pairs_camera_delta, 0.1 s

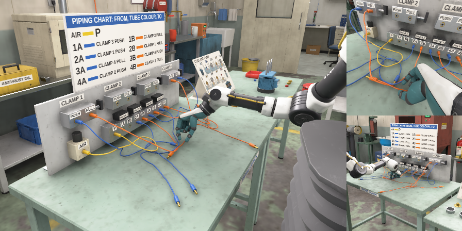R 41 92 1089, -24 97 -4, -87 -19 45, 7, tips 15 31 124, 15 62 125, 6 44 75, -10 40 66, -21 39 60. Base. Camera 528, 1 -92 -38

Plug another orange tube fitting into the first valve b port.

position x=-1 y=+9 z=+3 rotation rx=+0.0 ry=-0.4 rz=-0.2 grip=-1 thumb thumb_x=+0 thumb_y=+0 thumb_z=+0 index index_x=+0 index_y=+0 index_z=+0 middle middle_x=+0 middle_y=+0 middle_z=+0 ring ring_x=+0 ring_y=+0 ring_z=+0 little little_x=+0 little_y=+0 little_z=+0 | base forward=+0 left=+0 turn_left=+0.0
